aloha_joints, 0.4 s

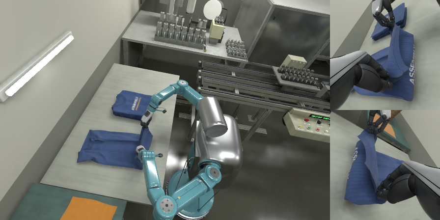R joints 96 52 -80 113 85 -59 6, 507 -140 136, -1 0 -100, 57 82 -1, 0, tips 15 38 125, 21 51 126, 3 47 124. L joints 115 50 -104 120 83 -47 22, 481 114 135, -1 0 -100, -61 79 0, 0, tips 14 -37 126, 21 -51 126, 3 -53 127. Torso joints 224. Base. Camera 378 682 1219, 1 -69 -73, -98 -15 13
[2.005, 0.871, -1.816, 2.093, 1.448, -0.827, 0.387, 0.00, 0.014, -0.037, 0.126, 0.021, -0.051, 0.126, 0.003, -0.053, 0.127, 1.667, 0.906, -1.403, 1.965, 1.489, -1.038, 0.101, 0.00, 0.015, 0.038, 0.125, 0.021, 0.051, 0.126, 0.003, 0.047, 0.124, 0.224, 0.000, 0.000, 0.000]

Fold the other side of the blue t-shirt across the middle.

[1.999, 0.806, -1.852, 1.977, 1.339, -0.824, 0.567, 0.00, 0.018, -0.072, 0.110, 0.018, -0.030, 0.116, 0.005, -0.040, 0.120, 1.659, 0.816, -1.417, 1.823, 1.400, -1.023, 0.197, 0.00, 0.019, 0.068, 0.110, 0.019, 0.030, 0.116, 0.005, 0.040, 0.120, 0.223, 0.000, 0.000, 0.000]
